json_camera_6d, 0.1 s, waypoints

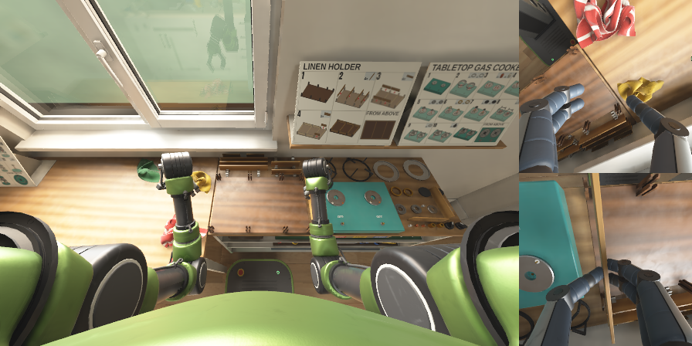R 244 107 826, -13 53 84, -99 -7 -11, 0, tips 0 -9 144, 12 7 146, -12 7 146. L -296 56 720, -1 53 85, -76 -55 34, 60, tips 0 39 145, 12 -38 146, -12 -38 146. Base. Head 0 58. Camera 1689, 0 -53 -85
{"right": {"position": [0.244, 0.107, 0.826], "rotation": [0.000, 0.846, -0.533, -0.991, -0.070, -0.111], "gripper": 0.000, "thumb": [0.000, -0.009, 0.144], "index": [0.012, 0.007, 0.146], "middle": [-0.012, 0.007, 0.146]}, "left": {"position": [-0.296, 0.056, 0.720], "rotation": [-0.645, 0.648, -0.406, -0.764, -0.550, 0.336], "gripper": 0.060, "thumb": [0.000, 0.039, 0.145], "index": [0.012, -0.038, 0.146], "middle": [-0.012, -0.038, 0.146]}, "base": [0.000, 0.000, 0.000], "head": [-0.001, 1.013]}

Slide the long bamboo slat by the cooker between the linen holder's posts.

{"right": {"position": [0.243, 0.112, 0.859], "rotation": [0.006, 0.849, -0.528, -0.991, -0.066, -0.117], "gripper": 0.000, "thumb": [0.000, 0.015, 0.131], "index": [0.012, -0.018, 0.131], "middle": [-0.012, -0.018, 0.131]}, "left": {"position": [-0.296, 0.056, 0.720], "rotation": [-0.641, 0.651, -0.407, -0.768, -0.546, 0.335], "gripper": 0.060, "thumb": [0.000, 0.039, 0.145], "index": [0.012, -0.038, 0.146], "middle": [-0.012, -0.038, 0.146]}, "base": [0.000, 0.000, 0.000], "head": [0.002, 1.013]}
